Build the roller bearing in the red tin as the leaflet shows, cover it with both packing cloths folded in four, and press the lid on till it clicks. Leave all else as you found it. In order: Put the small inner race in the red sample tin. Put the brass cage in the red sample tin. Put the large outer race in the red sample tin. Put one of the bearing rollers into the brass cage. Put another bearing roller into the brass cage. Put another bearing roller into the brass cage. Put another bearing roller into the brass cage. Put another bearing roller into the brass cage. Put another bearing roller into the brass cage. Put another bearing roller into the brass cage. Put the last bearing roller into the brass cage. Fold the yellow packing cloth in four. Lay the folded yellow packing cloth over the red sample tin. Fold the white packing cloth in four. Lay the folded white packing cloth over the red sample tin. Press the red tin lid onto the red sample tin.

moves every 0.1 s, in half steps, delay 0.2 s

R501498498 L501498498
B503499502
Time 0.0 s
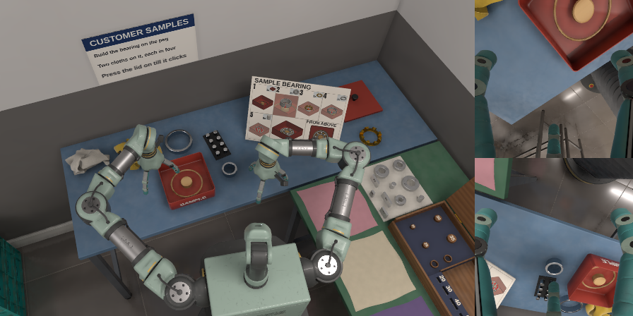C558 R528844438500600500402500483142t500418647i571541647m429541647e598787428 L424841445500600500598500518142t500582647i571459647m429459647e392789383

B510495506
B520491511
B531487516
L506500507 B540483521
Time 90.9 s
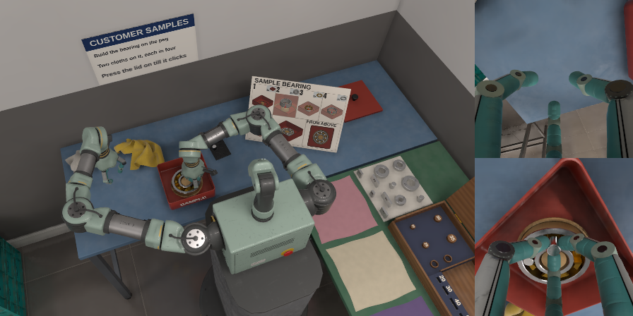C558 R458878458500600501424501435013t500485645i512508645m487508645e523805482 L379851451500600500589501546045t500530647i527485646m474485647e380795381

hold
R502498501
hold
R500500500
R501502498
R501504498
R501506498
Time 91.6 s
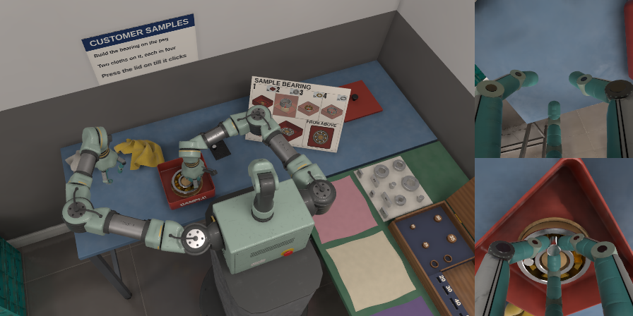C558 R458878459500600501424501435013t500485645i512508645m487508645e523806482 L379851451500600500589500546045t500530647i527485646m474485647e380795381

R503506499
R503506499
R503504499
R503504499
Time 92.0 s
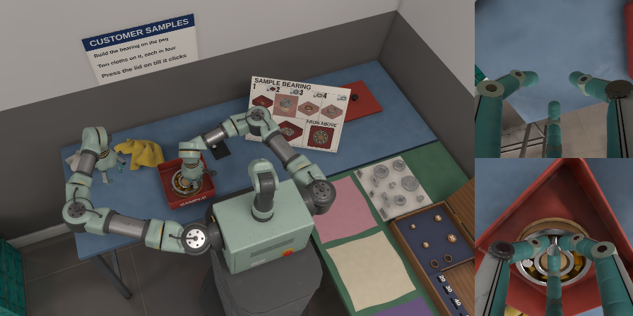C558 R458879459500600501424501435013t500485645i512508645m487508645e523807482 L379851451500600500589500546045t500530647i527485646m474485647e380795381

hold
Rt500507497i493496497m507496497
hold
hold
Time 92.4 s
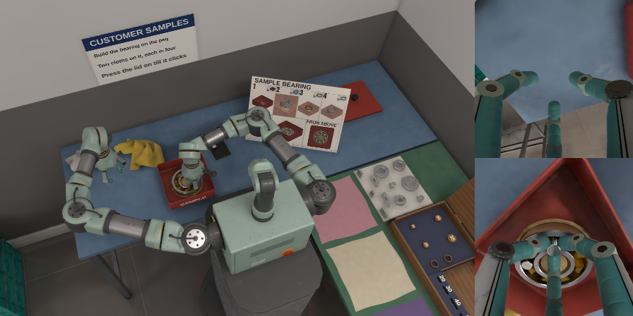C558 R458880459500600501424501435013t500485645i512507645m487508645e523807482 L379851451500600500589500546045t500530647i527485646m474485647e380795381

Rt500505498i494497498m505496498
Rt500504498i496498498m504497498
Rt500502499i498499499m502498499
Rt500501500i500499500m501500500
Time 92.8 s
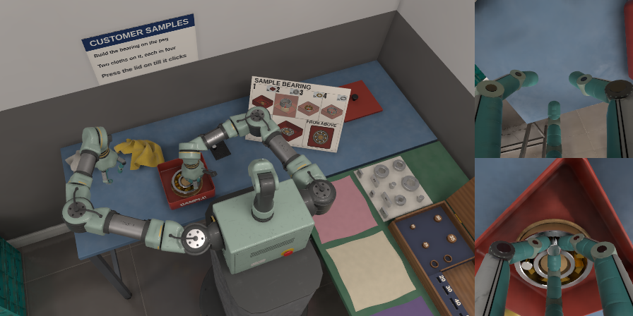C558 R458880459500600501424501435014t500485645i512508645m487508645e523807482 L379851451500600500589500546045t500530647i527485646m474485647e380795381

Rt500499500i501500500m499501500
Rt500497500i502501500m498501500
Rt500497499i503502499m497502499
hold
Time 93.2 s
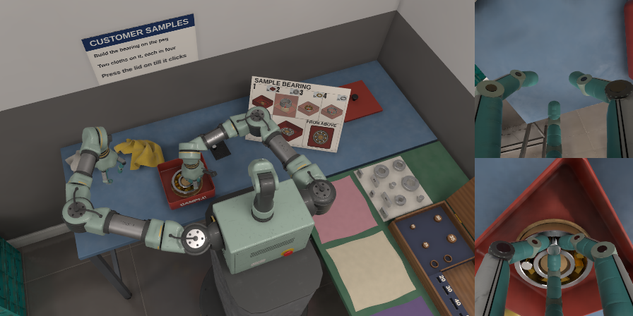C558 R458880459500600501424501435016t500484646i514508646m486509646e523807482 L379851451500600500589501546045t500530647i527485646m474485647e380795381

Rt500497500i503502500m497502500
Rt500497501i503501501m497501501
R503496499t500497502i503501502
R503494499m498501501
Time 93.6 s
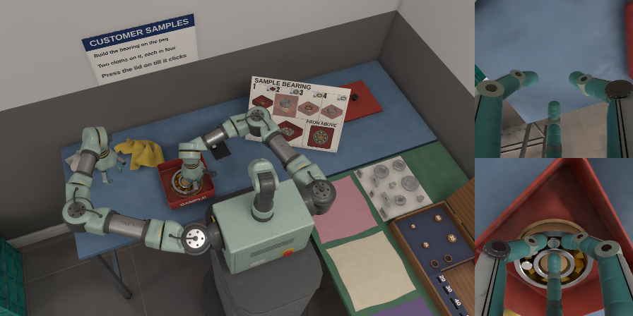C558 R458880459500600501424501435023t500480645i517510645m483510645e523807482 L379851451500600500589500546045t500530647i527485646m474485647e380795381

R503490499i502501501
R503488499t500499500
R503480499
R503470499
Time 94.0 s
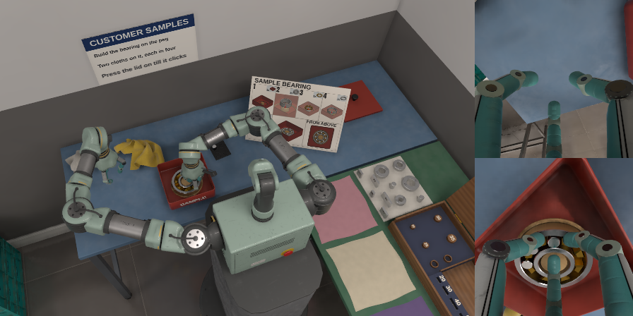C558 R458879459500600501424501435028t500478647i519511647m481511646e523807482 L379851451500600500589500546045t500530647i527485646m474485647e380795381

R505458504
R508448514
R516452532
R527464555
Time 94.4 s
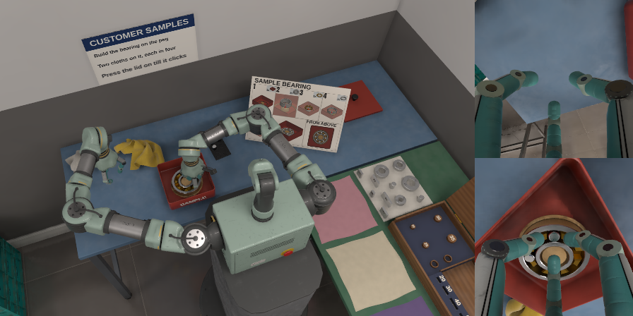C558 R458875459500600501424501435029t500477647i520511647m481511646e523804482 L379851451500600500589500546045t500530647i527485646m474485647e380795381

R534480576
R539490589
R542494594
R543496597
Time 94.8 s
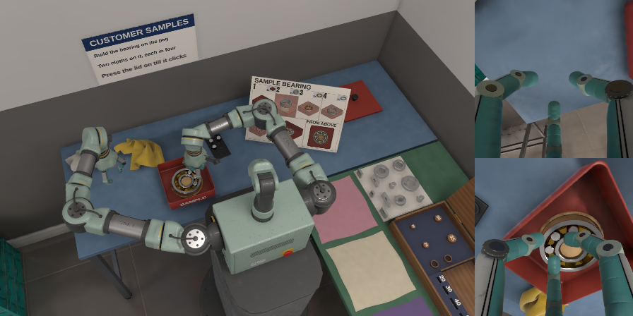C558 R462869470500600501424501435029t500477647i520511647m481511646e531799486 L379851451500600500589500546045t500530647i527485646m474485647e380795381

R543498597
R543498597
R541498596
R543500597
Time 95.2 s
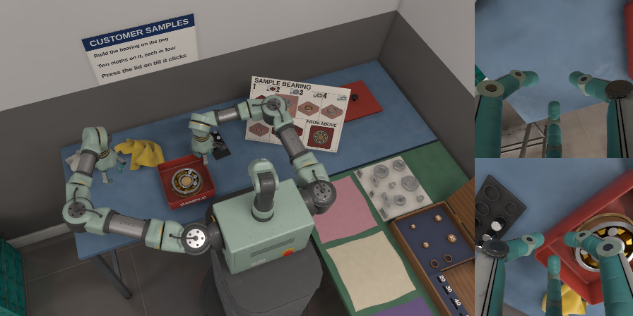C558 R469869487500600501424500435029t500477647i520511647m481511646e539799489 L379851451500600500589501546045t500530647i527485646m474485647e380795381

R539512591
R535530579
R526548557
R518560532
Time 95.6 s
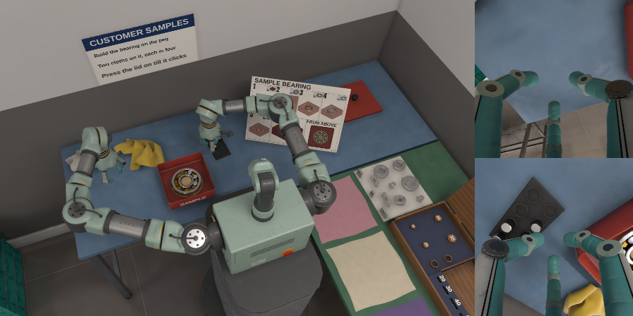C558 R474870501500600500424500435029t500477647i520511647m481511646e543799491 L379851451500600500589501546045t500530647i527485646m474485647e380795381

R508558514
R504552501
R503540499
R503528499
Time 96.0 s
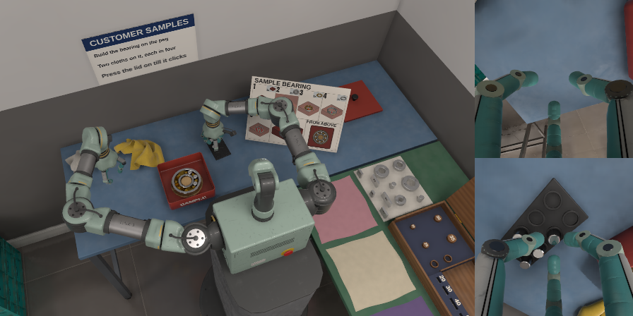C558 R477880507500600500424500435029t500477647i520511647m481511646e545805492 L379851451500600500589501546045t500530647i527485646m474485647e380795381

R503516499
hold
hold
hold
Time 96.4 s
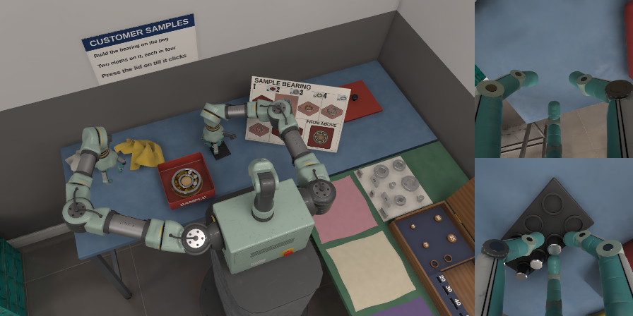C558 R477885507500600501424501435029t500477647i520511647m481511646e544810491 L379851451500600500589500546045t500530647i527485646m474485647e380795381

R501498496t500501500i499499500
R501500496t500503500i497499500m502499501
R500500496t500503499i496498498m503498499
Rt500502500i498499500m502499500
Rt500503499i497498499m503498499
Rt500499501i501501501m499500501
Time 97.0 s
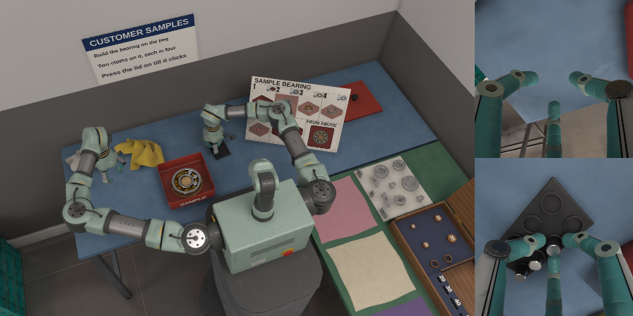C558 R476886507500600501424501435023t500480646i517510646m483510646e544810491 L379851451500600500589500546045t500530647i527485646m474485647e380795381

Rt500503499i497498499m504498499
Rt500502501i499499501m502499501
Rt500502499i497498499m503498499
Rt500501501i500500501m500500501
Rt500503499i496498498m504498498
Rt500506498i493496497m508496497
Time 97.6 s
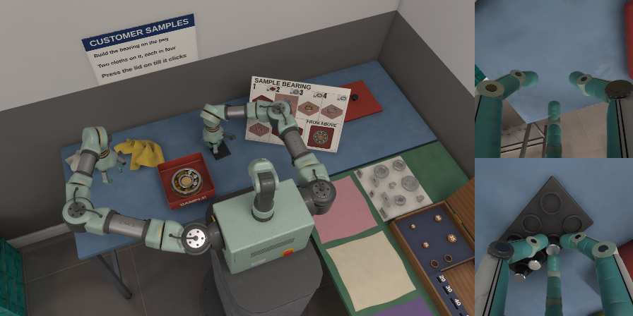C558 R476886507500600501424501435017t500483646i514508646m486508646e544810491 L379851451500600500589501546045t500530647i527485646m474485647e380795381

hold
Rt500505498m506496497
Rm506496497
Rt500505498i494497497
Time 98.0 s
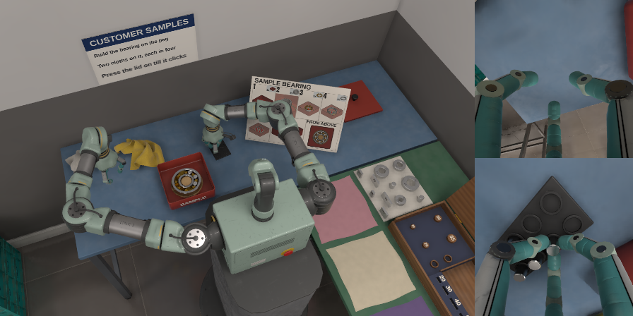C558 R476886507500600501424501435014t500484646i513507645m487508646e544810491 L379851451500600500589500546045t500530647i527485646m474485647e380795381

Ri494496497
Rm507495496
Rt500506497i493496497
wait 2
R503492499i493496496m508495496
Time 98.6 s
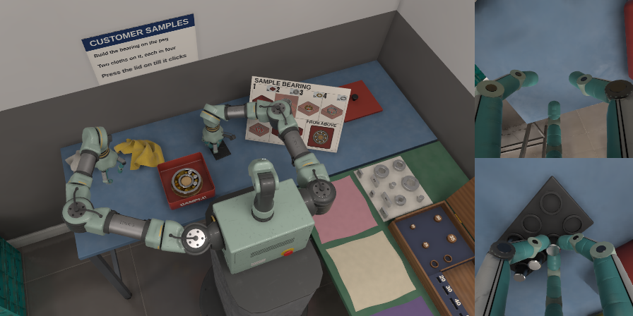C558 R476886507500600501424501435013t500485646i512507646m487507646e544810491 L379851451500600500589500546045t500530647i527485646m474485647e380795381

R503486497
R503474499t500507497i492496496
R503462497
R503448499i492495496m509495495
